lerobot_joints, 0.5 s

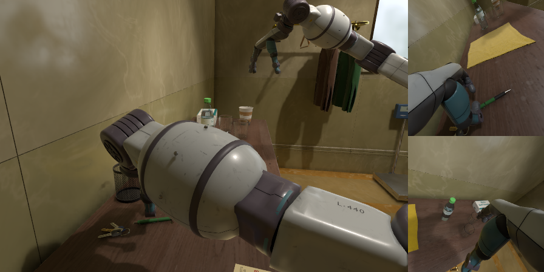R joints 151 12 -77 80 -104 98 -115, 785 128 357, 0 0 -100, 100 0 0, 119, tips 21 -14 152, 30 130 154, 6 130 155. L joints -44 79 89 87 111 -69 -41, 553 768 35, 1 -1 -100, -92 40 -1, 13, tips 24 -34 133, 26 -82 135, 8 -54 93. Torso joints 278. Camera 22 978 387, 79 -55 -28, -57 -82 0
{"right_j1.pos": 150.8, "right_j2.pos": 12.0, "right_j3.pos": -77.0, "right_j4.pos": 79.7, "right_j5.pos": -104.1, "right_j6.pos": 97.8, "right_j7.pos": -114.6, "right_grip.pos": 100, "right_thumb_x.pos": 21.3, "right_thumb_y.pos": -13.5, "right_thumb_z.pos": 151.9, "right_index_x.pos": 30.0, "right_index_y.pos": 129.5, "right_index_z.pos": 153.6, "right_middle_x.pos": 5.7, "right_middle_y.pos": 130.2, "right_middle_z.pos": 154.5, "left_j1.pos": -43.7, "left_j2.pos": 78.5, "left_j3.pos": 88.6, "left_j4.pos": 86.7, "left_j5.pos": 111.5, "left_j6.pos": -69.2, "left_j7.pos": -41.1, "left_grip.pos": 11, "left_thumb_x.pos": 23.9, "left_thumb_y.pos": -34.2, "left_thumb_z.pos": 133.1, "left_index_x.pos": 26.1, "left_index_y.pos": -81.5, "left_index_z.pos": 134.7, "left_middle_x.pos": 8.2, "left_middle_y.pos": -53.9, "left_middle_z.pos": 93.3, "t1.pos": 277.7}

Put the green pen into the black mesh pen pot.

{"right_j1.pos": 150.8, "right_j2.pos": 12.0, "right_j3.pos": -77.0, "right_j4.pos": 79.6, "right_j5.pos": -104.1, "right_j6.pos": 97.8, "right_j7.pos": -114.7, "right_grip.pos": 100, "right_thumb_x.pos": 21.2, "right_thumb_y.pos": -13.5, "right_thumb_z.pos": 151.9, "right_index_x.pos": 30.0, "right_index_y.pos": 129.5, "right_index_z.pos": 153.6, "right_middle_x.pos": 5.7, "right_middle_y.pos": 130.2, "right_middle_z.pos": 154.5, "left_j1.pos": -43.8, "left_j2.pos": 78.6, "left_j3.pos": 83.9, "left_j4.pos": 84.9, "left_j5.pos": 113.2, "left_j6.pos": -65.4, "left_j7.pos": -45.0, "left_grip.pos": 11, "left_thumb_x.pos": 23.8, "left_thumb_y.pos": -34.5, "left_thumb_z.pos": 133.0, "left_index_x.pos": 26.0, "left_index_y.pos": -81.6, "left_index_z.pos": 134.7, "left_middle_x.pos": 8.1, "left_middle_y.pos": -53.8, "left_middle_z.pos": 92.9, "t1.pos": 277.7}
